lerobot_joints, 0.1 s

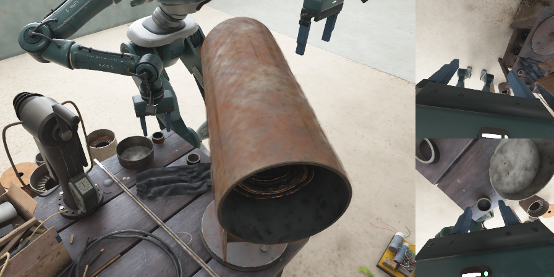R joints -17 65 -11 129 53 -84 64, 269 -332 46, 0 0 -100, -42 -91 0, 60. L joints 85 -4 -54 54 62 -115 50, 547 -11 324, 0 0 -100, 0 -100 0, 110. Torso joints 255. Camera 920 -744 668, -54 53 -66, 69 73 2
{"right_j1.pos": -17.4, "right_j2.pos": 64.7, "right_j3.pos": -10.5, "right_j4.pos": 128.9, "right_j5.pos": 52.7, "right_j6.pos": -84.4, "right_j7.pos": 64.2, "right_grip.pos": 54, "left_j1.pos": 84.6, "left_j2.pos": -4.2, "left_j3.pos": -53.9, "left_j4.pos": 54.3, "left_j5.pos": 62.1, "left_j6.pos": -115.2, "left_j7.pos": 50.4, "left_grip.pos": 100, "t1.pos": 254.9}

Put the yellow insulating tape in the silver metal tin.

{"right_j1.pos": -16.7, "right_j2.pos": 63.2, "right_j3.pos": -12.4, "right_j4.pos": 127.9, "right_j5.pos": 50.9, "right_j6.pos": -84.1, "right_j7.pos": 64.0, "right_grip.pos": 49, "left_j1.pos": 84.5, "left_j2.pos": -4.2, "left_j3.pos": -53.9, "left_j4.pos": 54.3, "left_j5.pos": 62.1, "left_j6.pos": -115.2, "left_j7.pos": 50.4, "left_grip.pos": 100, "t1.pos": 254.9}
